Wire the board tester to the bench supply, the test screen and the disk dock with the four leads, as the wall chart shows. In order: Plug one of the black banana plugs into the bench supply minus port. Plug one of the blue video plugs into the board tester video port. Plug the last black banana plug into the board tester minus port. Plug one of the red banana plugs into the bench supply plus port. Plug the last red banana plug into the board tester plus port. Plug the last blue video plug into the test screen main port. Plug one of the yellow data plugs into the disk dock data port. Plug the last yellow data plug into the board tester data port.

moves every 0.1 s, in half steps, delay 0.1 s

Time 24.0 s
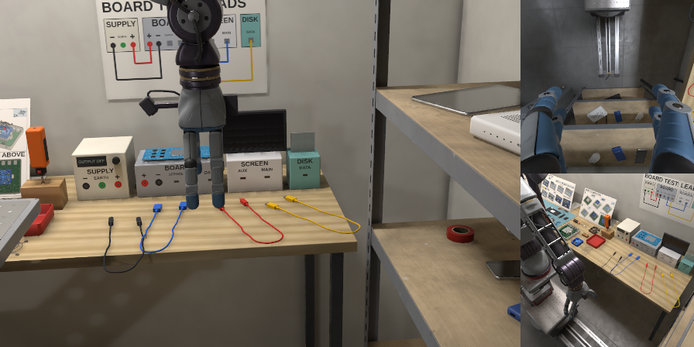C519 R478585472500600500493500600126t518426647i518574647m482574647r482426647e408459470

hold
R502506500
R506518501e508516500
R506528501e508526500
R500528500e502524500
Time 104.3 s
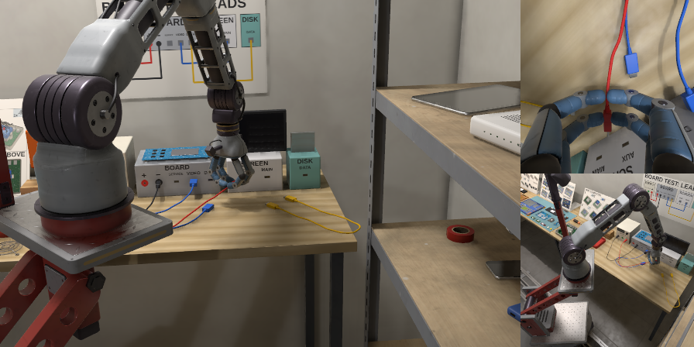C519 R474645640502600500413502550003t518490630i518509630m482512632r482487632e452505591

R407474502497468495500i500501500m500497497
R393496501497468497500m500496498r500504498
R389498498499468496500r500505497
R389500498499468496500
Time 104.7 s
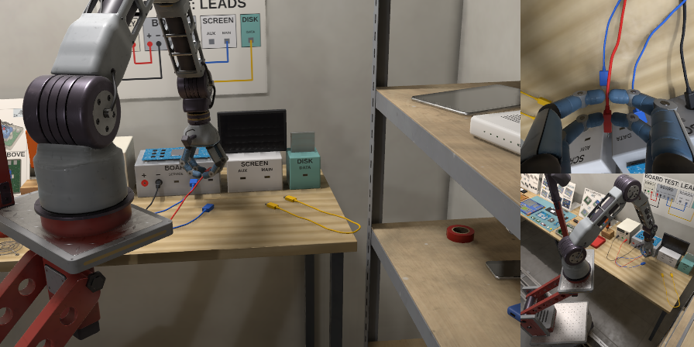C519 R453642640506600499404506528004t518490631i518510630m482512631r482488631e438499591

R389498498499468496500m500495498r500505497
R391498499499468498500r500506497
R391502499499468498500
R395510502499470498500m500494497
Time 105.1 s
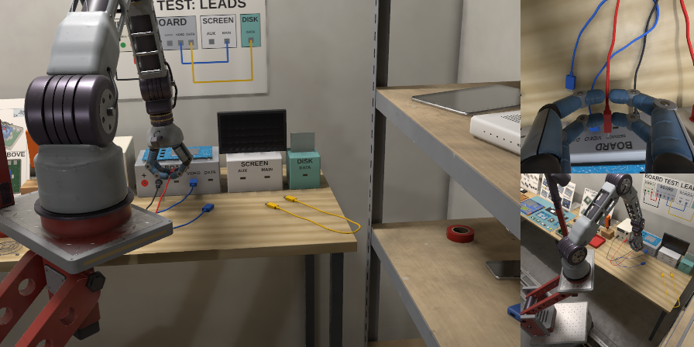C519 R431642639509600500401509506004t518490631i518510630m482512631r482488631e423497592

R402522505499474496500r500507497
R431546514499484498500m500493497
R458564519
R483556521500498502500r500507497
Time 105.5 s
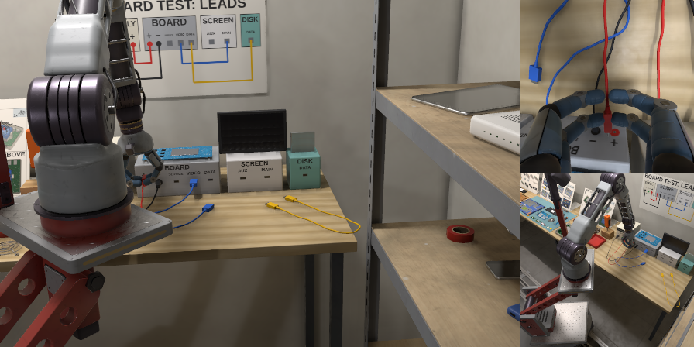C519 R416650642511599500401511493004t518490631i518510630m482512631r482488631e412504597

R491532519m500492497
R499512514r500508497
hold
Rm500492496
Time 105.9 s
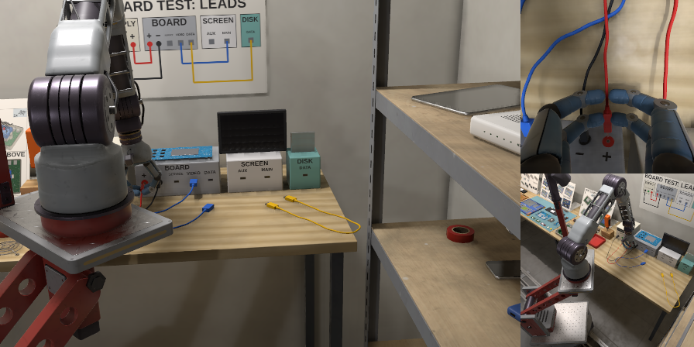C519 R415654644510599501401510493004t518490631i518510630m482512632r482488632e412509600

Rm500491496r500509496
R500500500
R499502504m500491495r500509495
R500502510
R499502512m500490495
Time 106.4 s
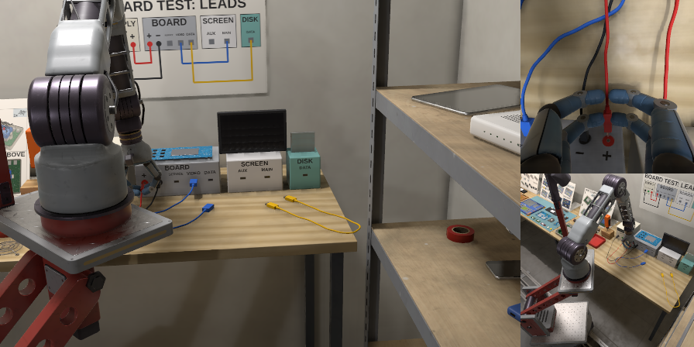C519 R415655645510599501401510493004t518490631i518510630m482512631r482489632e412509600

R499502512m500490495r500510495
R500502510r500510494
R500500510m500490494
R500500510
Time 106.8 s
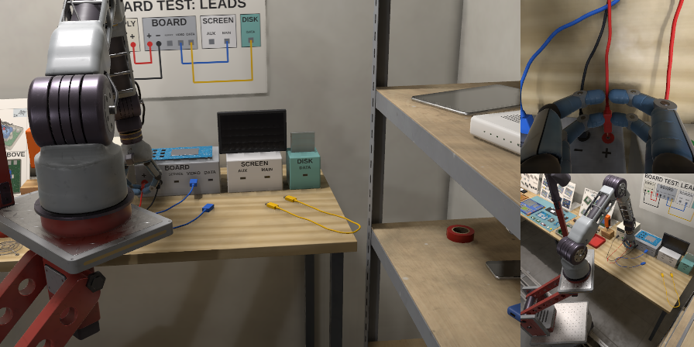C519 R414655647510599501401510493004t518490631i518510630m482512631r482489631e411510600

R498500510t500501500i500498500m500494497r500506497
R498500508t500505500i500495500m500497499r500502499
R500500508m500498499
Rt500504500i500496500m500498499r500501499
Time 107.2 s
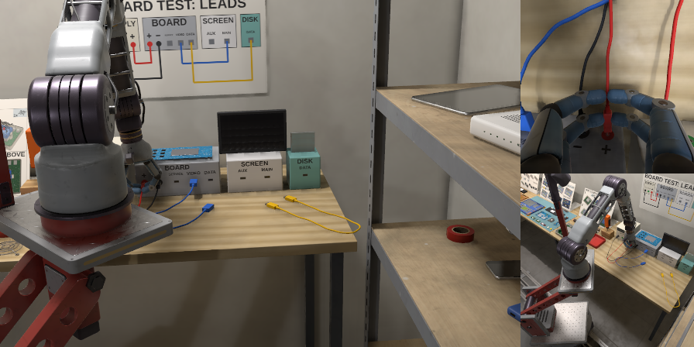C519 R414655649510599501401510493000t518493631i518507631m482512632r482488631e411511601

Rt500502497i500495496m500492495r500508496
Rt500507493i500486490m500483489r500516490
Rt500514489i500478483m500475483r500525483
Rt500516488i500477481m500473480r500527480
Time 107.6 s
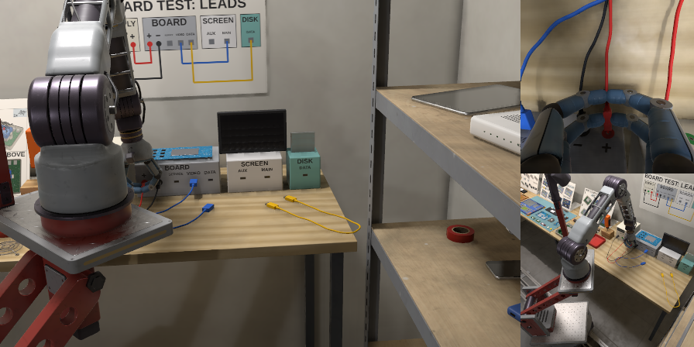C519 R414655649510599501401510493000t518495629i518504629m482511631r482489631e411511601

Rt500514490i500479483m500473481r500527481
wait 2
R500500502i500478483m500473480
R499500506
R500500508
R500500510
